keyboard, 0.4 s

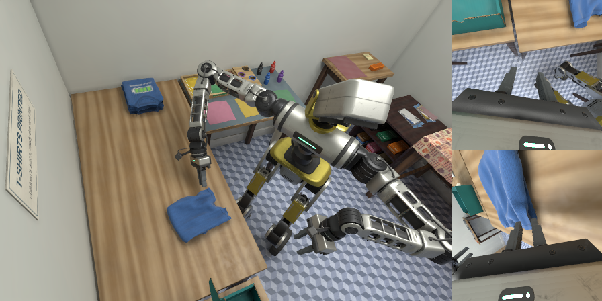R 44 970 575, 22 74 -64, -35 67 66, 20. L 379 853 296, -38 92 -3, -4 2 100, 42. Base. Camera 1028, 12 78 61, 99 -15 0

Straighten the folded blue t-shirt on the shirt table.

R> r9 w3 q5 j4 z5 L> a27 f2 w13 k1 e8 j1
